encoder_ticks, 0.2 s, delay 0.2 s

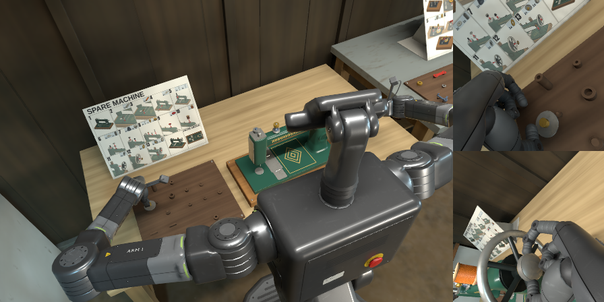R joints 66 80 -92 82 7 55 167, 452 -354 190, -5 100 0, 95 5 -31, 14, tips 4 27 107, 29 66 108, 6 45 70, -10 41 62, -21 40 56. L joints 75 76 -95 104 53 -40 46, 478 400 57, 0 0 -100, -100 0 0, 15, tips 17 -26 106, 17 -69 107, 6 -43 74, -10 -40 66, -21 -39 60. Torso joints 281. Base. Camera -276 295 1036, 64 -18 -75, -36 -93 -8
2797,2958,1004,2976,2123,2671,3950,14,4,27,107,29,66,108,6,45,70,-10,41,62,-21,40,56,2904,2916,972,3227,2654,1593,2568,15,17,-26,106,17,-69,107,6,-43,74,-10,-40,66,-21,-39,60,281,0,0,2048

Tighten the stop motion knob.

2797,2957,1004,2976,2123,2671,3951,3,16,31,105,20,62,105,7,45,69,-10,41,62,-21,40,56,2904,2916,972,3226,2654,1593,2568,15,17,-26,106,17,-69,107,6,-43,74,-10,-40,65,-21,-39,59,281,0,0,2048
